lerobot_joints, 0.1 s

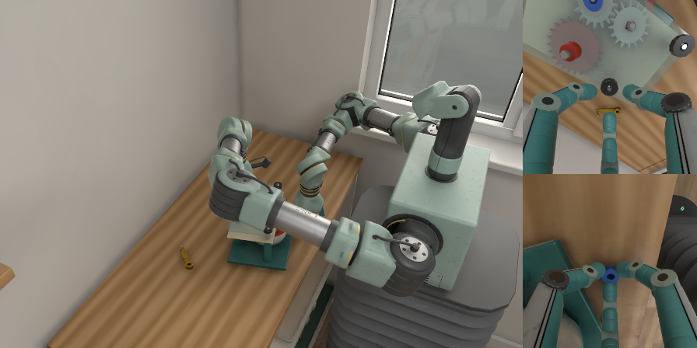R joints 74 39 -101 125 -141 96 90, 368 -155 898, 0 0 -100, -86 50 0, 17, tips 0 -15 146, 15 8 146, -15 9 146. L joints 103 9 -105 80 -104 95 -155, 532 0 1075, 0 0 -100, -97 24 0, 36, tips 0 26 147, 23 -13 146, -22 -13 147. Torso joints 456. Base. Camera 34 899 2039, 33 -69 -64, -90 -43 0
{"right_j1.pos": 74.5, "right_j2.pos": 39.5, "right_j3.pos": -101.0, "right_j4.pos": 125.0, "right_j5.pos": -141.4, "right_j6.pos": 96.1, "right_j7.pos": 89.8, "right_grip.pos": 12, "right_thumb_x.pos": 0.0, "right_thumb_y.pos": -15.0, "right_thumb_z.pos": 146.2, "right_index_x.pos": 14.6, "right_index_y.pos": 8.5, "right_index_z.pos": 145.8, "right_middle_x.pos": -14.8, "right_middle_y.pos": 8.7, "right_middle_z.pos": 146.3, "left_j1.pos": 103.2, "left_j2.pos": 9.1, "left_j3.pos": -105.2, "left_j4.pos": 80.5, "left_j5.pos": -103.6, "left_j6.pos": 95.1, "left_j7.pos": -154.5, "left_grip.pos": 25, "left_thumb_x.pos": 0.0, "left_thumb_y.pos": 26.0, "left_thumb_z.pos": 146.5, "left_index_x.pos": 22.9, "left_index_y.pos": -12.6, "left_index_z.pos": 146.5, "left_middle_x.pos": -22.4, "left_middle_y.pos": -13.4, "left_middle_z.pos": 146.6, "t1.pos": 455.6, "forward.pos": 0.0, "left.pos": 0.0, "turn_left.pos": 0.0}

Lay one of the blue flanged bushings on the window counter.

{"right_j1.pos": 74.4, "right_j2.pos": 39.5, "right_j3.pos": -101.1, "right_j4.pos": 124.9, "right_j5.pos": -141.4, "right_j6.pos": 96.0, "right_j7.pos": 89.7, "right_grip.pos": 1, "right_thumb_x.pos": 0.0, "right_thumb_y.pos": -13.0, "right_thumb_z.pos": 145.2, "right_index_x.pos": 12.6, "right_index_y.pos": 7.5, "right_index_z.pos": 144.8, "right_middle_x.pos": -12.8, "right_middle_y.pos": 7.7, "right_middle_z.pos": 145.3, "left_j1.pos": 102.3, "left_j2.pos": 9.2, "left_j3.pos": -105.4, "left_j4.pos": 80.6, "left_j5.pos": -104.0, "left_j6.pos": 94.4, "left_j7.pos": -154.1, "left_grip.pos": 26, "left_thumb_x.pos": 0.0, "left_thumb_y.pos": 26.4, "left_thumb_z.pos": 146.2, "left_index_x.pos": 22.8, "left_index_y.pos": -12.5, "left_index_z.pos": 146.5, "left_middle_x.pos": -22.9, "left_middle_y.pos": -12.6, "left_middle_z.pos": 146.4, "t1.pos": 455.6, "forward.pos": 0.0, "left.pos": 0.0, "turn_left.pos": 0.0}
